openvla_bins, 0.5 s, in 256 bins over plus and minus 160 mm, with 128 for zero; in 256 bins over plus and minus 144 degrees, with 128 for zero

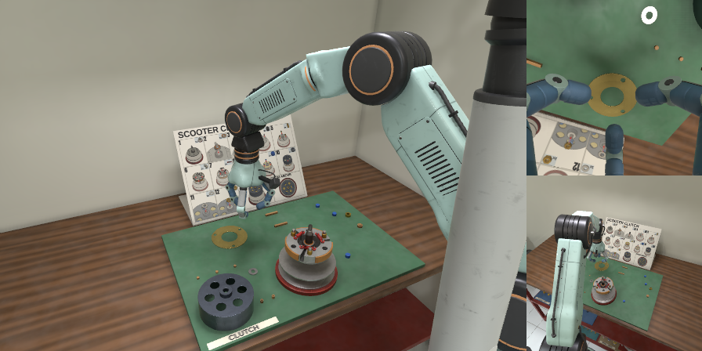R -41 92 896, -1 88 47, -95 14 -28, 44, tips 0 -31 134, 25 14 132, -25 15 132. Base. Camera 654, 1 -88 -48

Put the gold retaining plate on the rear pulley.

61 144 172 128 128 128 72 128 129 127 131 130 129 126 129 129 128 128 128
